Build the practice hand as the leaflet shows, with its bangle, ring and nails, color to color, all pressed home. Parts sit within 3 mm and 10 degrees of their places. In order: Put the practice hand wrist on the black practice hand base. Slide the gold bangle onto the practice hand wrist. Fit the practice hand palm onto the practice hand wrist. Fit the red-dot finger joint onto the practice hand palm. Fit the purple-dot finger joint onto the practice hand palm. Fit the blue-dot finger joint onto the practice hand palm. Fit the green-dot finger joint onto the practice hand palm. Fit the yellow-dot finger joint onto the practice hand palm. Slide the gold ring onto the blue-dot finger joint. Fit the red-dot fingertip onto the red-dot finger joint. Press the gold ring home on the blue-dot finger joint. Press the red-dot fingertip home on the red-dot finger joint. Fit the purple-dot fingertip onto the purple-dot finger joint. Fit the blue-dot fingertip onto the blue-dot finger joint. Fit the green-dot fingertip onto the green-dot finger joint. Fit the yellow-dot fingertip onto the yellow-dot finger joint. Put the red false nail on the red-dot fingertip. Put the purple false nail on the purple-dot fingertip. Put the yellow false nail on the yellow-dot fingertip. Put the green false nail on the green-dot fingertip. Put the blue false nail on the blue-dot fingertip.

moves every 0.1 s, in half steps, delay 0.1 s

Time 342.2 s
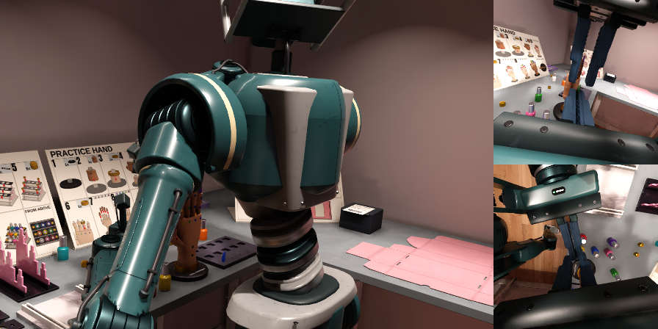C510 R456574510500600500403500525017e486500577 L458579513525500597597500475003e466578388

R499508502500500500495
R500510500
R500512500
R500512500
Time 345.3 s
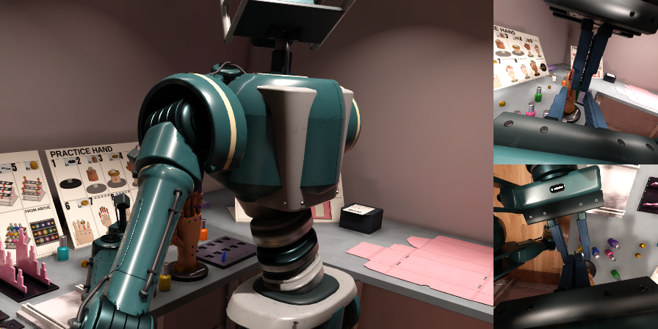C510 R456576510500600500403500525002e486500577 L458579513525500597597500475030e466578388

R502462507
R504458516
R513456528
R522458543e544474536 L500500500500500500526
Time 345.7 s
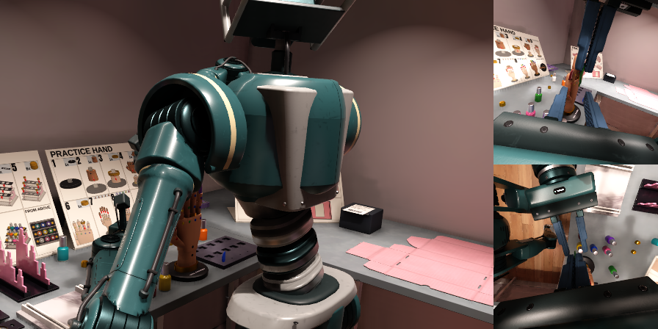C510 R457567513500600499403500525002e490496580 L458579513525500597597500475030e466578388

R527462557500502500500e555476543 L501500502499500498500
R529468563500506500500 L501502502498500491500
R526474567500512500500 L500502500498500485500
R524478566502520501500 L500500500495500478500
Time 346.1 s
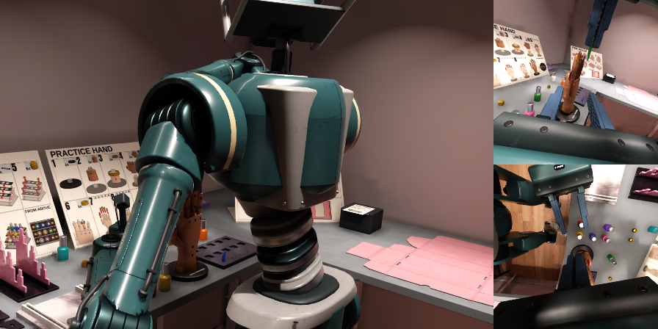C510 R462559525499600499404499528002e504493590 L458580514525500597597496475052e466578388

R523482564503528503500 L500500500493500473500
R521488563503532503500 L500498500492500469500
R517492562501532502500 L500498500490500466500
R513494559501528502500 L499500502491500464500
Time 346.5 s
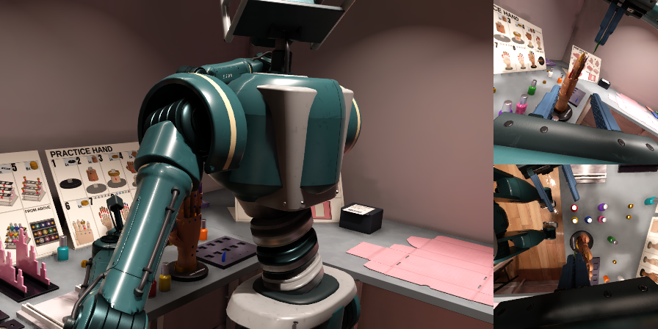C510 R467556537497600501410497544002e514492596 L458579514525500597594477476056e464577388

R510502550503522503500 L498502501493500465500e482492497
R504512538501516502500 L499502502492500467500e482492497
R498518524 L500500500492500467500e484494498
R495520511 L498500499492500467500
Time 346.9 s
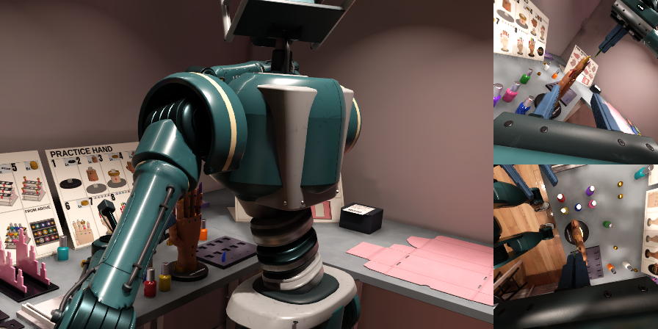C510 R469557549495600502420495560002e524495600 L457580514525500597584450478056e459575387

R495518503502500501500 L499500498491500464500
R498516501 L501500498490500466500
R500512500e498498499 L501500498492500467500
R500508500 L500500500492500467500
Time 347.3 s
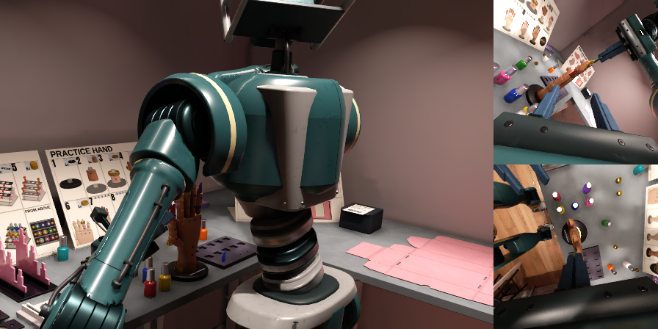C510 R468560549495600503420494560002e523496601 L457580514525500597570431482056e456574387

R500504500 L500500500493500465500
R500502500 L499500502492500467500
L499500502492500467500
L500500500490500466500
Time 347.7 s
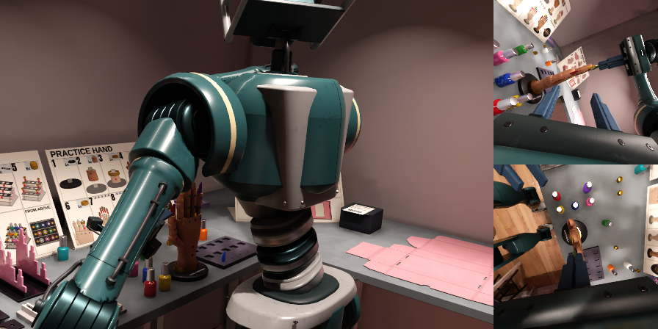C510 R468562550495600503420494560002e523496601 L457580514525500597548413487056e454572387

L500500500490500466500
L500500500492500467500
L500500500493500465500
L500500500492500467500
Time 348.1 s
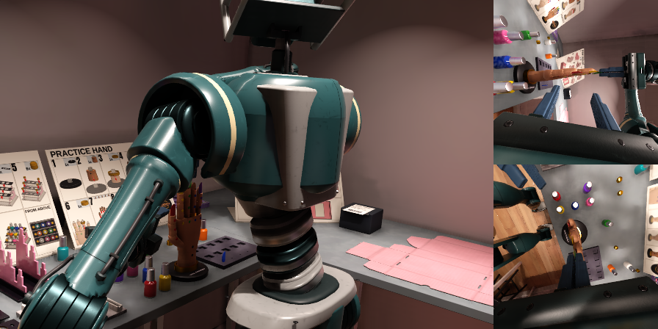C510 R468562550495600503420494560002e523496601 L457580514525500597525403494056e451571386

L500500500493500471500e484492498
L500500500494500476500
L501500498494500482500
L501498498497500489500
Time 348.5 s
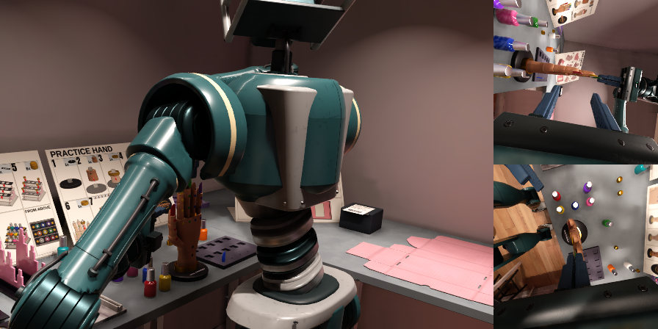C510 R468562550495600503420494560002e523496601 L456580514525500597504400499056e448569386

L498500499500500494500
L498500499
L500500500
hold
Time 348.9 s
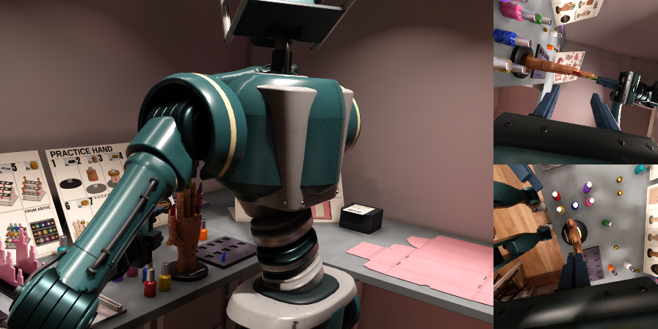C510 R468562550495600503420494560002e523496601 L456580514525500597500400500056e449569386

hold
R500500500499500502500
R500502500500500506500
R499502502501500511500
R499502502500500515500
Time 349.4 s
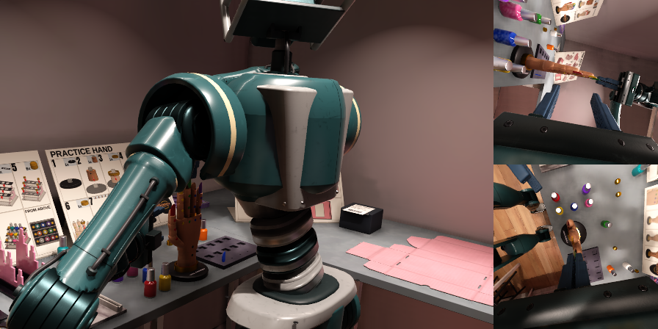C510 R468562550492600503420492560002e524496601 L456580514525500597500400500056e449569386

R500502500499500512500
R501502498500500508500
R500500500
hold
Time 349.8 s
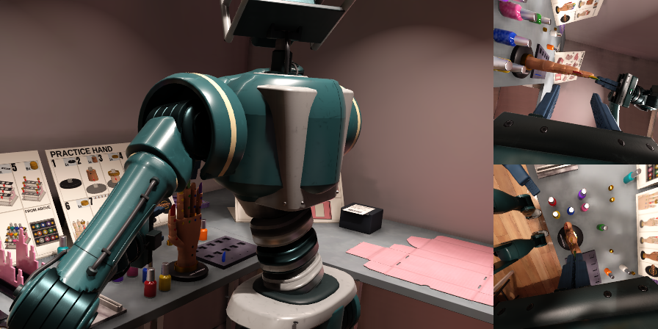C510 R468562550484599503421486560002e527497602 L456580514525500597500400500056e449569386

hold
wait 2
R500502500
R499502502
hold
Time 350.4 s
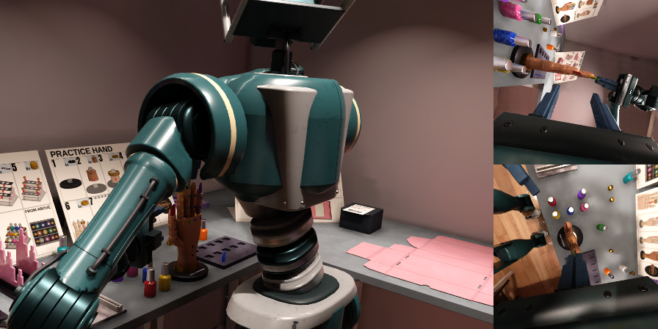C510 R468562550484599503421486560002e527497602 L456580514525500597500400500056e449569386

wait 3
R499502502
R499504502
R498506499
R500506500
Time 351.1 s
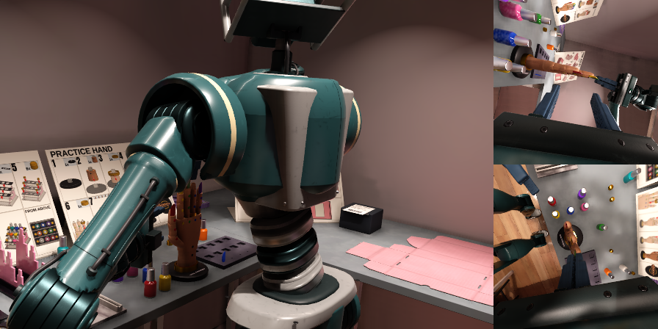C510 R468563550485599503421486560002e528497602 L456580514525500597500400500056e449569386

R500506500
R500508500
hold
R499506502
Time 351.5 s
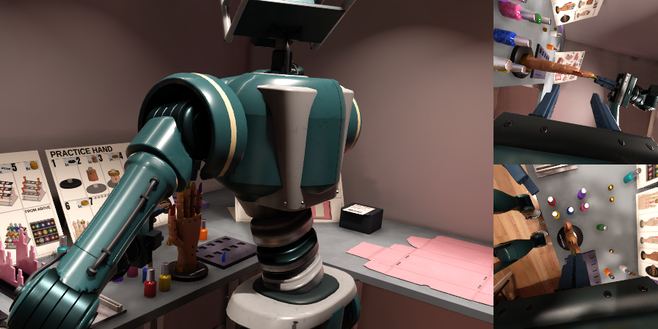C510 R468563550484599503421485560002e527498602 L456580514525500597500400500056e449569386

hold
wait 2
R499506502499500498500
R499508502497500495500
R499510502497500495500
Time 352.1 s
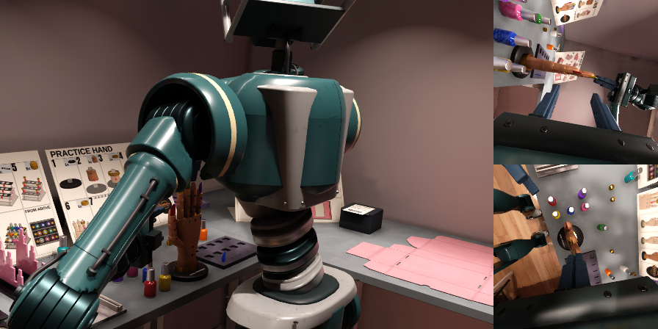C510 R468564550486599502421487560002e527498602 L456580514525500597500400500056e449569386

R499510502
R500510500
R498510499
R498512501
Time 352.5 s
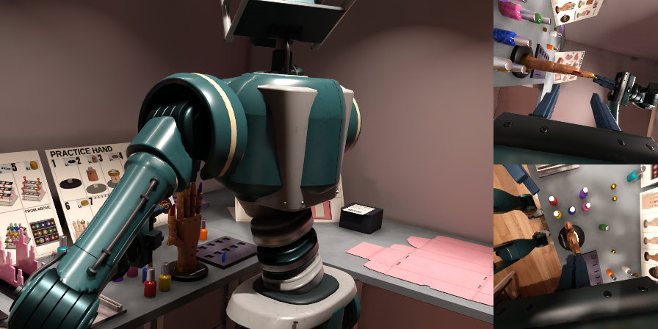C510 R468564550486599502421488560002e527498602 L456580514525500597500400499056e449569386

R499514502
hold
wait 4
R501510502
R501508502
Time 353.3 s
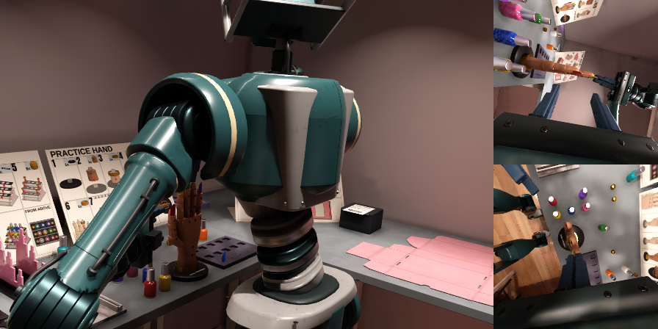C510 R468564550486599502421488560002e527499602 L456580514525500597500400499056e449569386

R499506502
R500504500
hold
hold
hold
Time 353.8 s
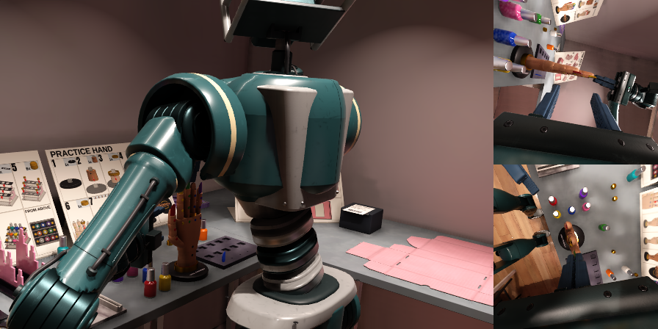C510 R468564550487599501421488560002e527499602 L456580514525500597500400500056e449569386

R501502502
R502500501
hold
R500498500
hold
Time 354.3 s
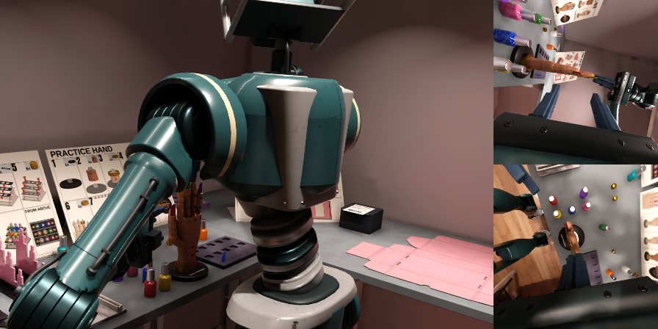C510 R468564550487599501421489560002e527499602 L456580514525500597500400500056e449569386

hold
R500498500500500500514
R500498500500500500512
hold
hold
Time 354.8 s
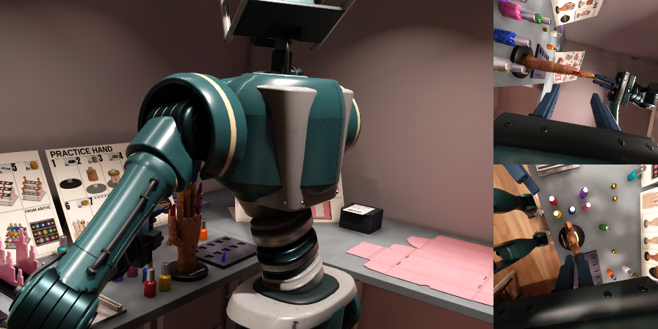C510 R468564550487599501421489560014e527498602 L456580514525500597500400500056e449569386

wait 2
R502492501
R502482501
R503474503499506498500
R507472506499512496500
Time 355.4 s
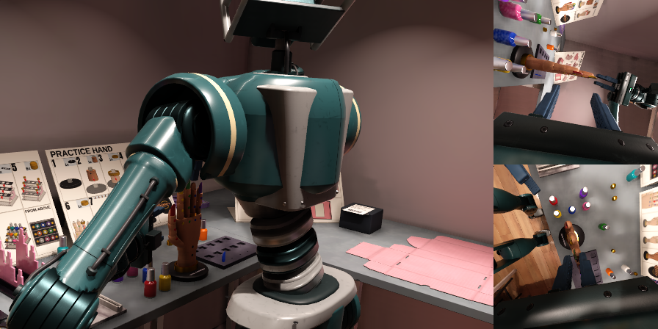C510 R468561550487599501421489560014e528497602 L456580514525500597500400500056e449569386

R512478511498518493500
R516486517496524493500e520488501
R521494522496530491500
R525502523497532489500
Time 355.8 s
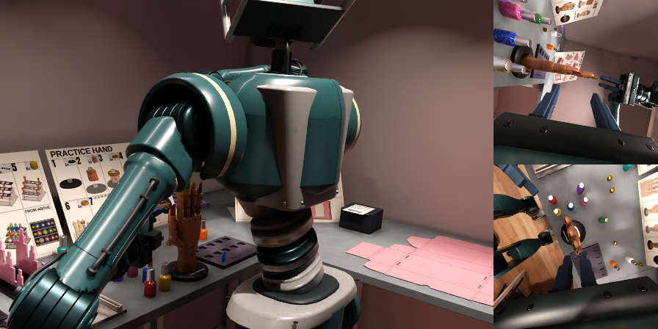C510 R471557553492600500431494572014e532495602 L456580514525500597500400500056e449569386

R523504523498532491500
R521504522498534493500
R520504520498534493500
R520506520499536496500
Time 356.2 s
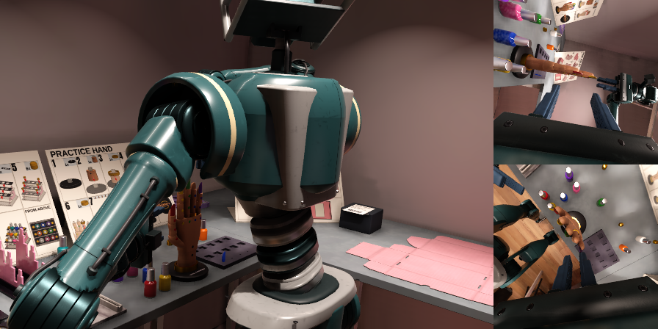C510 R476558558498600499450500587014e537496604 L456580514525500597500400500056e449569386

R518506519501536498500
R518506517500534500500
R519508515500534500500
R519508515500534500500
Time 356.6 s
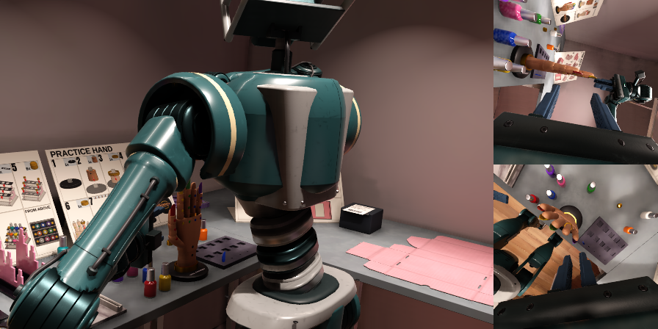C510 R480559562499600499474501597014e542498605 L456580514525500597500400500056e449569386

R517506515500536500500
R517504515500536500500e527500499
R515506514500534500500e523498500
R513508514500534500500e518504501
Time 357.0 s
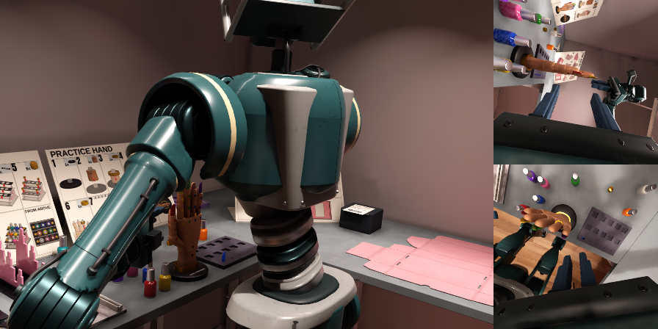C510 R484561565499600499501501600014e548499605 L456580514525500597500400500056e449569386

R512512511500536500500e515506500
R510514509500536500500
R506512508500534500500
R507514506501534498500
